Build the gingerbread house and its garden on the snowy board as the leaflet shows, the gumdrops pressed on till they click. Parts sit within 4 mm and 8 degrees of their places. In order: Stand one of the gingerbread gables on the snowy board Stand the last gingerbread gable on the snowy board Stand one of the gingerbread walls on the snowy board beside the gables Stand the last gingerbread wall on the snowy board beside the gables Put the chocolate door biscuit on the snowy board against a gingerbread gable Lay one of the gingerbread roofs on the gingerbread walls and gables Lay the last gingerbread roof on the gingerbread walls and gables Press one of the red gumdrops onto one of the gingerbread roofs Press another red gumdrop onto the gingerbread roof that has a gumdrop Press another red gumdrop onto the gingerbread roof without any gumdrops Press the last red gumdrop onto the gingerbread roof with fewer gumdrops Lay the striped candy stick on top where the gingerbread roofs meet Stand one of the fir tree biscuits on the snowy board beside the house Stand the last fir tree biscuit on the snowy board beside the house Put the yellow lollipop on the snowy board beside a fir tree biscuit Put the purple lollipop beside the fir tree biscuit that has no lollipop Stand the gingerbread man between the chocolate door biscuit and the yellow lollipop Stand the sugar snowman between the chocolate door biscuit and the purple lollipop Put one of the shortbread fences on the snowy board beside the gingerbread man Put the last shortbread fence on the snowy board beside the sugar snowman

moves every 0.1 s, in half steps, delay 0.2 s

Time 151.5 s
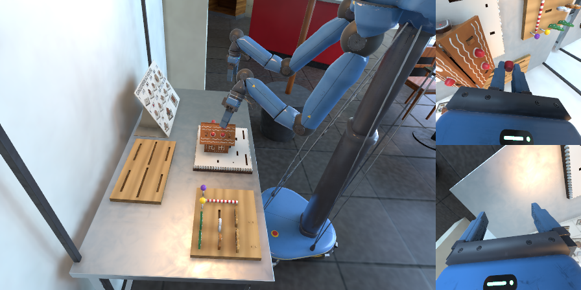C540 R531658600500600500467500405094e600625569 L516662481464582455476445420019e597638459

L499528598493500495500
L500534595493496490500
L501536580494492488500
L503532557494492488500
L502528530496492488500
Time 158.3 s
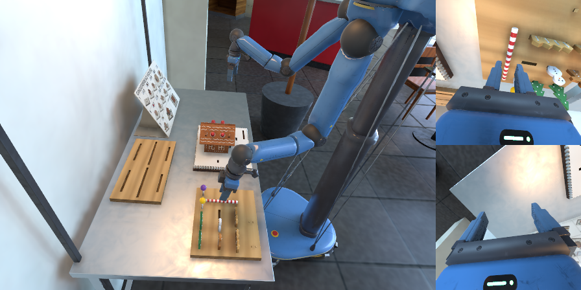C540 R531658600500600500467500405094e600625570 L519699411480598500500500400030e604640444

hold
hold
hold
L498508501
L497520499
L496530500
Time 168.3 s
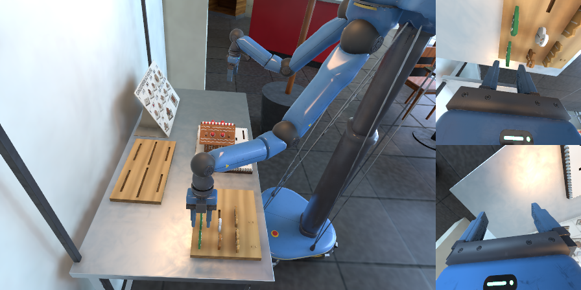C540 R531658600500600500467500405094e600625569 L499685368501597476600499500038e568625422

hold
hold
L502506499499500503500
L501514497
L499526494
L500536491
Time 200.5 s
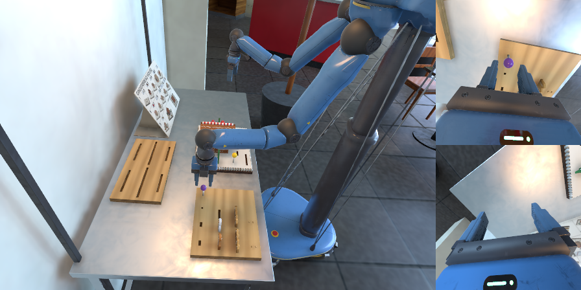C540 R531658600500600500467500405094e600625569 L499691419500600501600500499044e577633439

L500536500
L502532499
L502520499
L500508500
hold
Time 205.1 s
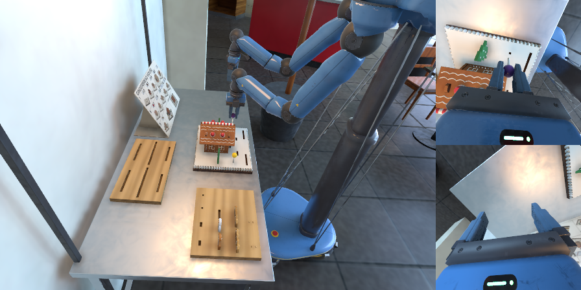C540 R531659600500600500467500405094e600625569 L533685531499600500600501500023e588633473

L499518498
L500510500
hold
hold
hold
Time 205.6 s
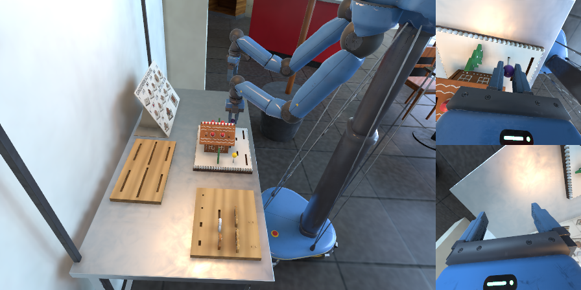C540 R531658600500600500467500405094e600625569 L533693531500600500600500500023e587633473

L501504497
L501508497
L502508499
L502510499
L502510499
L500510500
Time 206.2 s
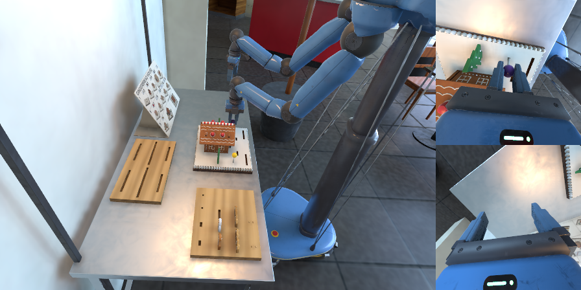C540 R531658600500600500467500405094e600625569 L533694531500600500600500500023e588633473

L500510500
L500510500
L500510500
L500508500
hold
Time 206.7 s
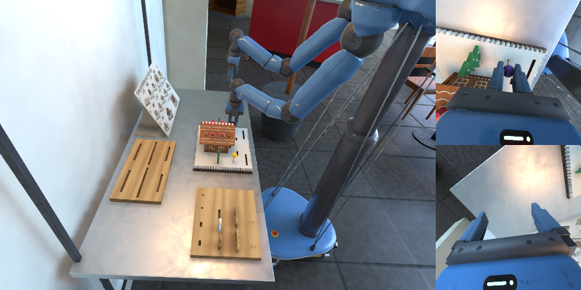C540 R531658600500600500467500405094e600625569 L533697531500600500600500500023e588633473

hold
hold
L500500500
hold
hold
hold
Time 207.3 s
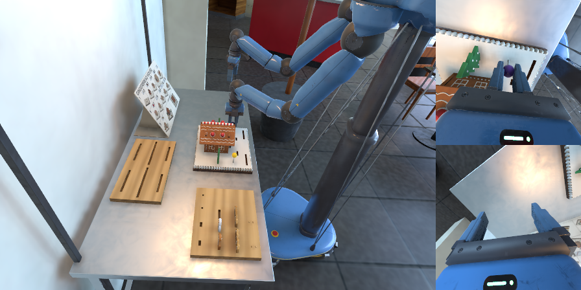C540 R531658600500600500467500405094e600625569 L533698531500600500600500500023e588633473

L500500500500500500515
L500500500500500500505
hold
hold
hold
hold
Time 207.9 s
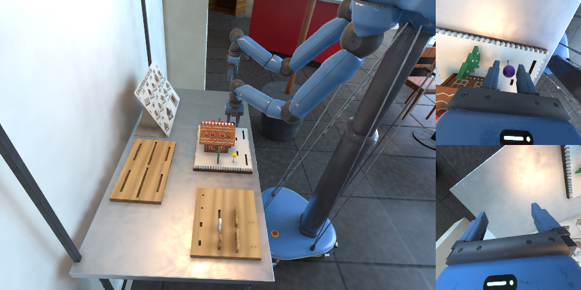C540 R531658600500600500467500405094e600625570 L533698531500600500600500500038e587633473

hold
L500494500
L502486499498500501508
L502470499
L502456499
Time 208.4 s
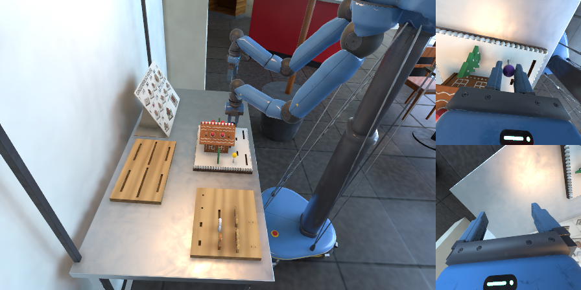C540 R531658600500600500467500405094e600625570 L533697531500600500600500500028e588633473

L504448491498504505500
L510444479495508512514
L516444462491512518500
L519446445490516523500
L519450427488518524500
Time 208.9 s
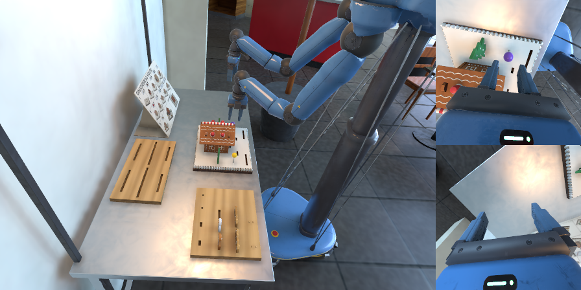C540 R531659600500600500467500405094e600625570 L534683528493600497600507496042e590635471

L517452415487520523500
L510456407487520518500
L505460401488520511500
L500468401489520506500
L497476398491520500500
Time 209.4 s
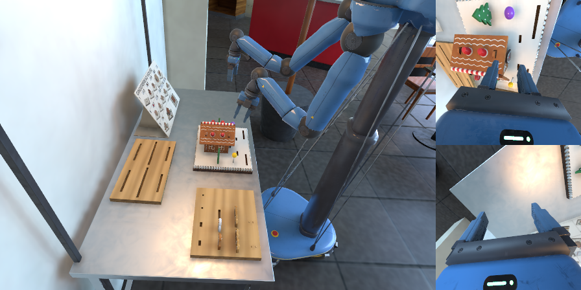C540 R531658600500600500467500405094e600625570 L538670506472596490594525476042e604640457

L495482399495522494500
L493488400500524491500
L492494398503526489500
L492498398505528488500
L489500400507528492500
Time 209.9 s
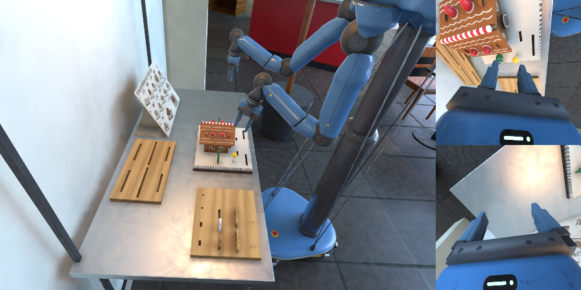C540 R531658600500600500467500405094e600625570 L537664478474596494587521456042e614640446

L487502401510528497500
L484506400509528500500
L484508400505528502500
L483510398502526504500
L483512398497524504500
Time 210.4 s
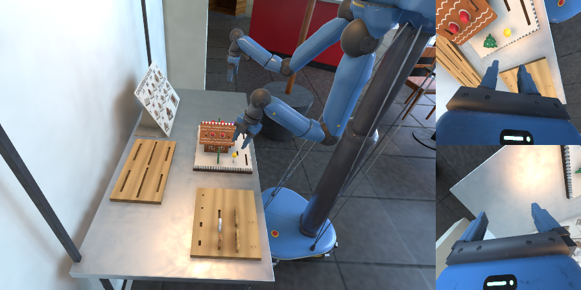C540 R531658600500600500467500405094e600625570 L533665451479597509573522435042e619640447

L485516397492524502500
L486520395488524499500
L486522395487522496500
L487522396486522494500
L487524396486524494500
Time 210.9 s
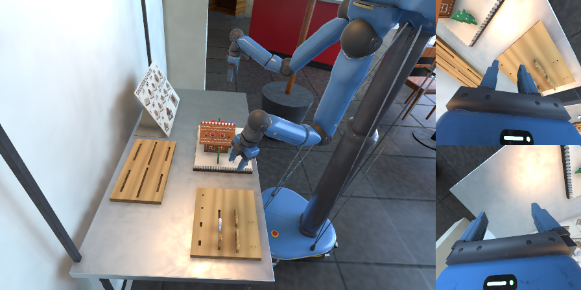C540 R531658600500600500467500405094e600625570 L529669423480598509556519419042e611640447

L487524396487524493500
L486524395487526493500
L484524396488528495500
L483524398489530497500
L482526397490534498500
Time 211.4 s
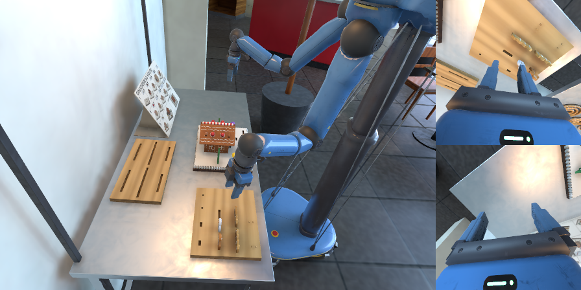C540 R531658600500600500467500405094e600625570 L525676394487599502535507407042e597639438

L483528403494534501500
L484530409495532503500
L487532428495524503500
L490534451496516505500
L493530474497510504500
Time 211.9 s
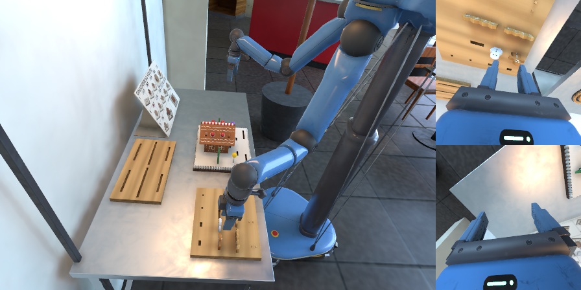C540 R531658600500600500467500405094e600625570 L520684369487599500506501400042e586634424

L495522491
L497512499
L500504500
hold
hold
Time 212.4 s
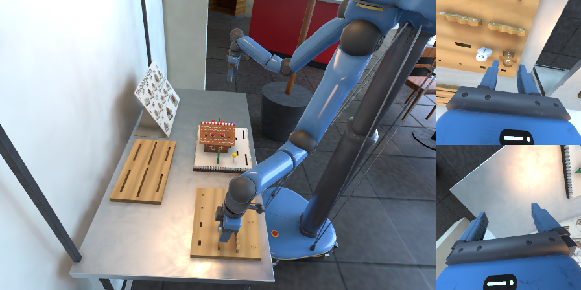C540 R531658600500600500467500405094e600625569 L518690364486599500500500400042e584631420

L498510501
L496522502
L496532500
L496536500
L496530500
L497520499
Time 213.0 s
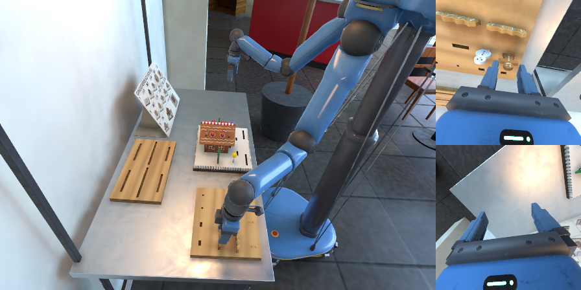C540 R531658600500600500467500405094e600625569 L518694364486599500500500400042e583631420

L499508498
L500502500
hold
L500498500500500500460
L500498500500500500460
L500500500500500500460
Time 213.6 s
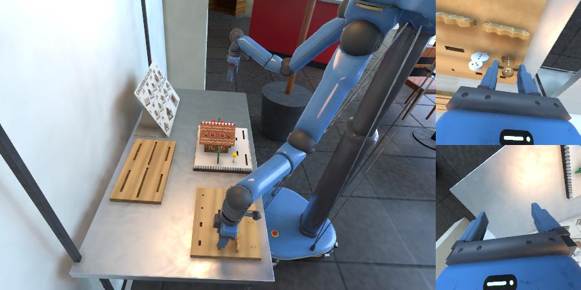C540 R531658600500600500467500405094e600625569 L517699364486599500500500400042e582631419

hold
L500500500500500500462
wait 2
L502498499
L502494499
L500486500
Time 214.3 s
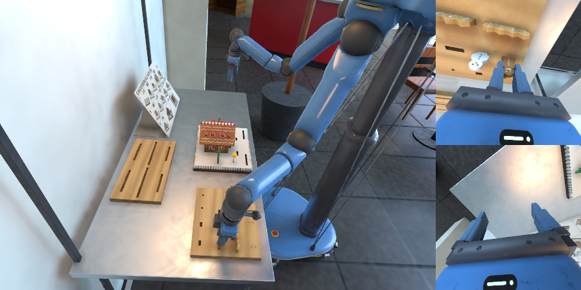C540 R531658600500600500467500405094e600625569 L517699364486599500500500400023e582631419

L501476502
L501468502
L510462511499498498500
L522458525501498497500
L536458544503500496500
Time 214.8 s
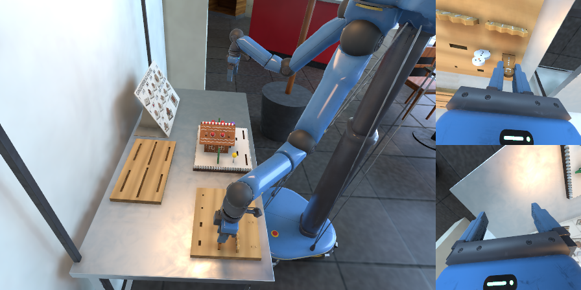C540 R531658600500600500467500405094e600625569 L517694364486599500500500400023e583631420

L548458565503500494500
L551464581503498492500
L551472589501498493500
L544480592500498496500
L536486596500498496500
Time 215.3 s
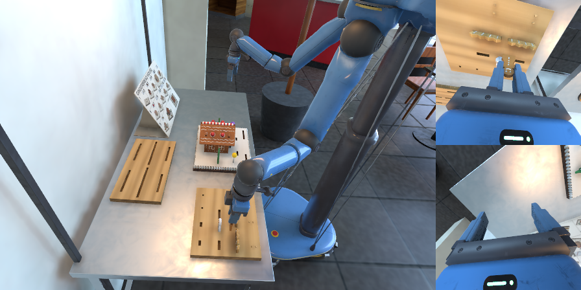C540 R531658600500600500467500405094e600625569 L527683378490599500501501400023e592637430

L531492599
L528496601499500498500
L524500602
L519504605
L517508606504500498500
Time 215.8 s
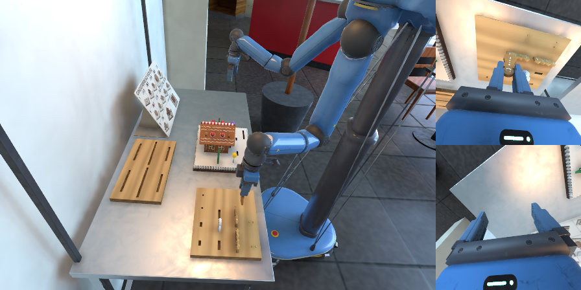C540 R531658600500600500467500405094e600625569 L537679405493600499502499400022e608640445

L514510605505502497500
L512512606508502494500
L512514606511502490500
L512514606511504490500
L512514606508504489500
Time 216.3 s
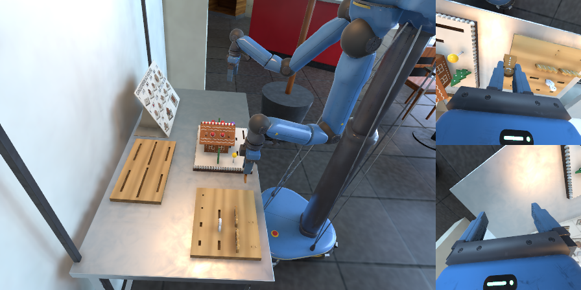C540 R531658600500600500467500405094e600625569 L542681434496600501502501400022e621640450

L511514607504504491500
L505512605502502495500
L494510602499500503500
L482506600493500513500
L475504587492498520500
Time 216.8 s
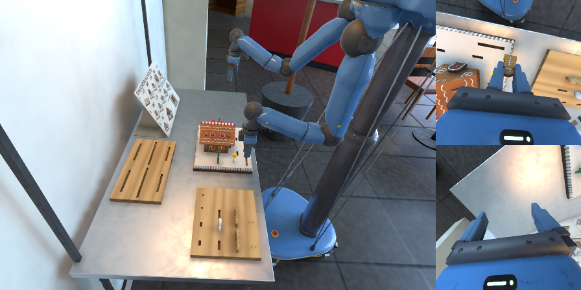C540 R531658600500600500467500405094e600625569 L545685463504600505499505400022e620640446

L473506570496498522500
L478512550500498518500
L489520526501500511500
L494522510501500506500
L499520503
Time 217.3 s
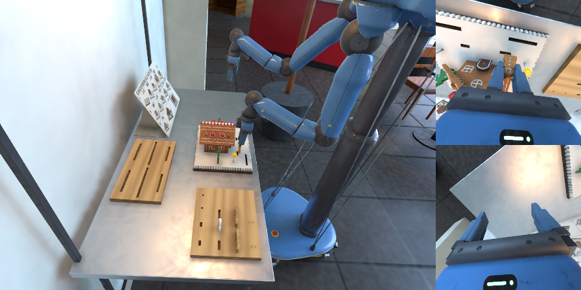C540 R531659600500600500467500405094e600625569 L540687484489599499500499400022e616640445

L500514500
hold
hold
hold
L502502499
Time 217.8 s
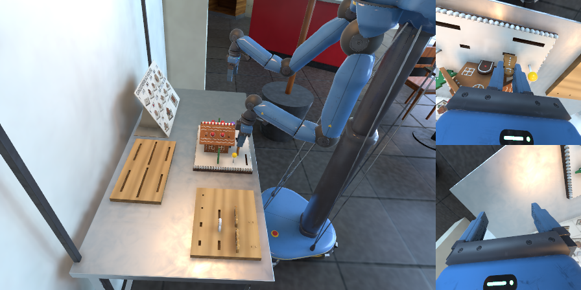C540 R531658600500600500467500405094e600625569 L539691485486599500500500400022e616640445

L503504501
L504508500
L502510499
L500510500
L500510500
L500514500
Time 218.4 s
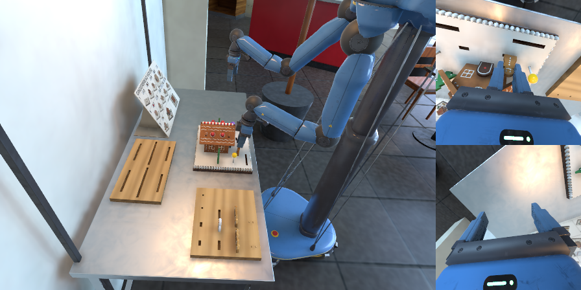C540 R531658600500600500467500405094e600625569 L540693485486599500500500400022e617640445

L500500500
hold
L499500498
hold
hold
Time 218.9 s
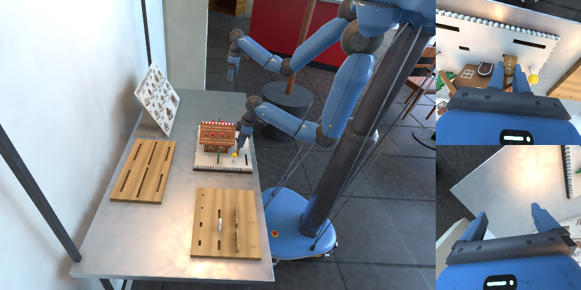C540 R531659600500600500467500405094e601625570 L540693485486599500500500400022e617640445

hold
L502496499
L500492500
L500492500503500501500
L500494500504500500500
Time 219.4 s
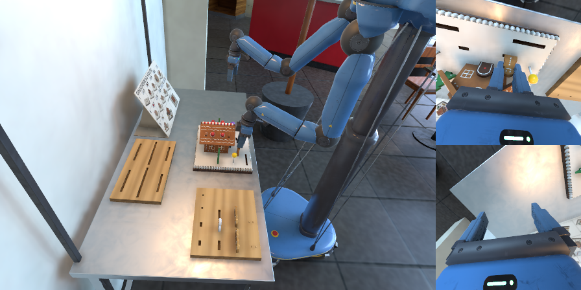C540 R531658600500600500467500405094e600625569 L540693485486599500500500400022e617640444

L502498499506500499500
L501498502505500502500
L500496500505500502500
L500496500504500500500
L500496500504500500500
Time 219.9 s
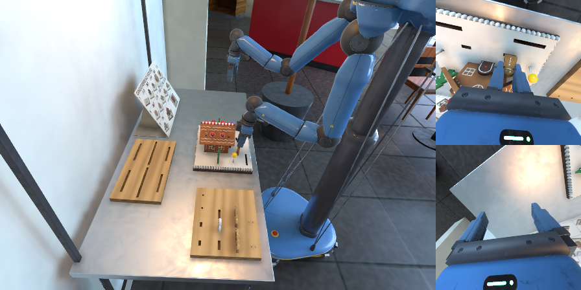C540 R531658600500600500467500405094e600625569 L540692485485599504500504400022e618640444

L502496499505500502500
L502498499505500502500
L501498502504502500500
hold
hold
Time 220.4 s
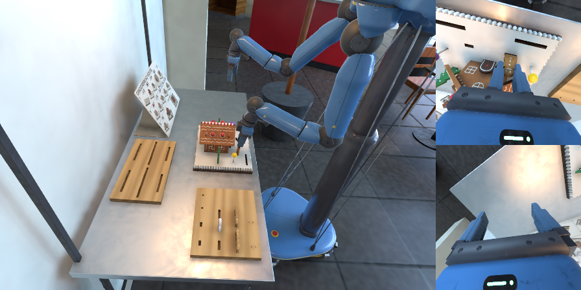C540 R531658600500600500467500405094e600625570 L540691485485598509500509400022e620640443

hold
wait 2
L500504500500498500500
L499508498
L499508498
L500510500
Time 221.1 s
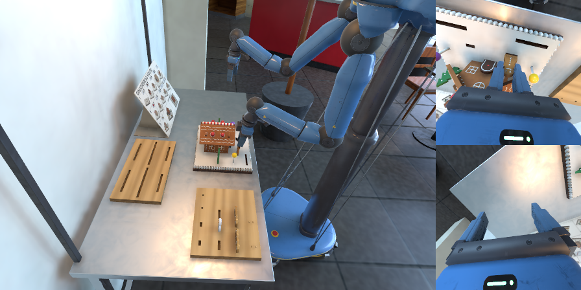C540 R531658600500600500467500405094e600625570 L540691485485598510500510400022e619640443

L500510500
L500510500
L500510500
L500510500
L500508500
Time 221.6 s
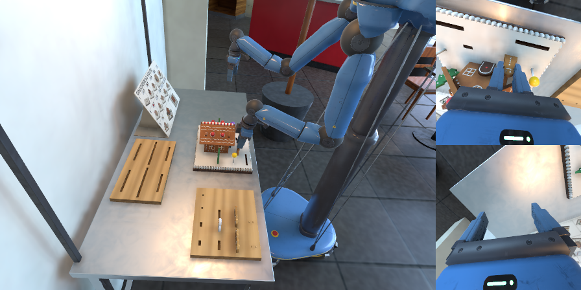C540 R531658600500600500467500405094e600625569 L540694485485598510500510400022e620640443

L500508500
hold
hold
hold
L502500499500500500514
